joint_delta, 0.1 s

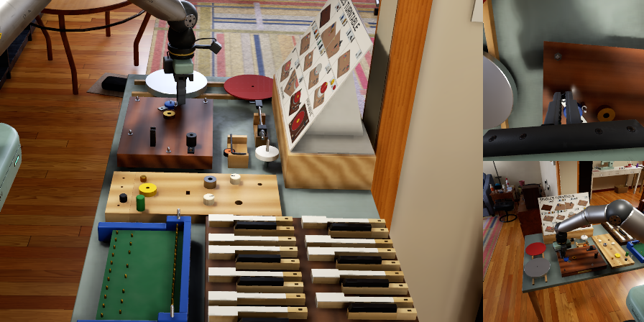R joints -55 54 -16 74 16 54 26, 487 455 824, -1 0 -100, 16 -99 0, 7. Torso joints 485. Base. Camera 542 -1275 1673, 5 86 -51, 100 -4 5

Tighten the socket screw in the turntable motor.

R500500500500500500500514 B500500500
